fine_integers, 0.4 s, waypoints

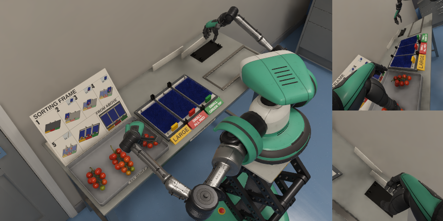R 628 -328 1033, 1 1 -100, 99 12 1, 31, tips 15 24 125, 21 70 125, 4 70 125, -13 71 122, -28 73 110. L 384 418 1065, 12 -12 -99, -69 70 -17, 96, tips 15 12 123, 21 -106 124, 4 -106 125, -13 -107 122, -28 -104 102. Base. Camera -274 839 2189, 47 -41 -78, -70 -71 -5
62806,-32811,103262,20772,23499,184,3100,1529,2400,12475,2133,7015,12541,380,6985,12526,-1279,7084,12205,-2786,7255,10962,38374,41762,106516,-11682,28376,-2451,9600,1508,1201,12308,2107,-10570,12422,399,-10624,12529,-1253,-10688,12155,-2813,-10440,10220,0,0,0

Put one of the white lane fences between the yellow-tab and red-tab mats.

62639,-32686,103417,20756,23481,189,3108,1528,2340,12478,2131,7018,12539,428,6999,12523,-1277,7087,12202,-2781,7271,10962,38214,41885,106530,-11677,28360,-2483,9600,1508,1200,12308,2109,-10569,12422,399,-10624,12529,-1253,-10688,12155,-2814,-10440,10220,3055,-2591,0
